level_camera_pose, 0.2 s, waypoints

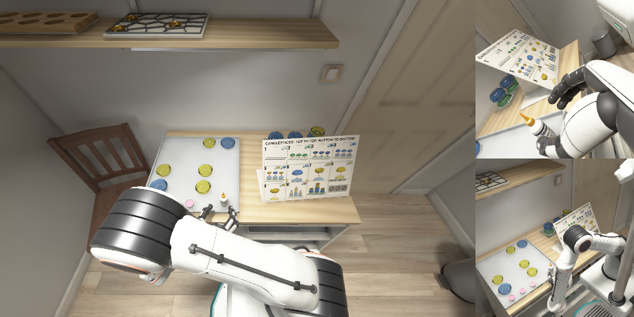R -72 742 337, 16 34 93, 98 2 -18, 64, tips 21 24 177, 33 109 178, 9 110 178, -14 57 94, -30 56 85. Base. Head 0 50. Camera 828, 0 77 64, 100 0 0
R482685334516534593598502482064t500500500i500500500m500500500r500500500l500500500 B500500500 E500500

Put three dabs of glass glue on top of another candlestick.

R483686334516536592598500482064
